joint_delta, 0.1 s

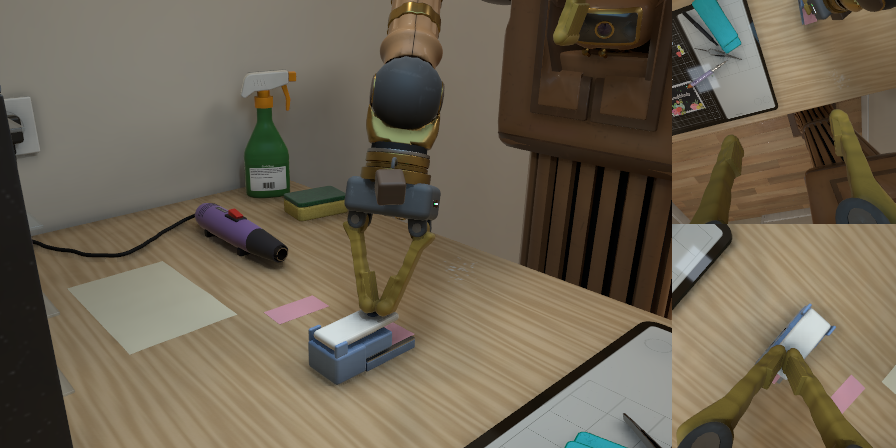R joints 106 -18 22 60 -32 -28 20, 591 44 59, 30 15 -94, 44 -90 0, 0. L joints 164 -2 13 113 -3 -51 15, 397 159 313, 0 0 -100, 0 -100 0, 100. Torso joints 379. Camera 973 436 351, -60 -72 -36, -77 64 -1

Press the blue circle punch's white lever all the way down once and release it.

R500499499499501500500500 L500501499500500500499500 T499
